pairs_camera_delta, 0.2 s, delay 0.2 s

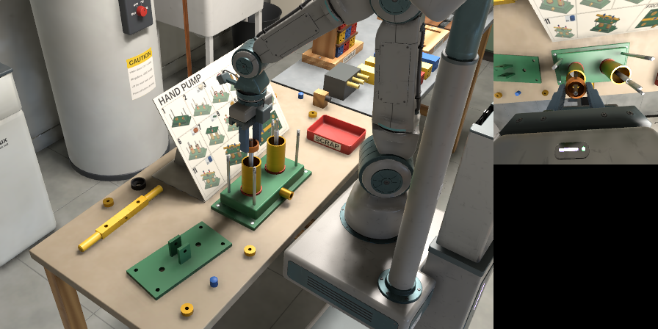R 10 -54 1324, 0 79 62, 60 -49 63, 39. Base. Camera 965, 0 -79 -61

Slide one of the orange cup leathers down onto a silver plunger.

position x=+0 y=+6 z=+4 rotation rx=+0.0 ry=-0.1 rz=+0.0 grip=-2 | base forward=+0 left=+0 turn_left=+0.0
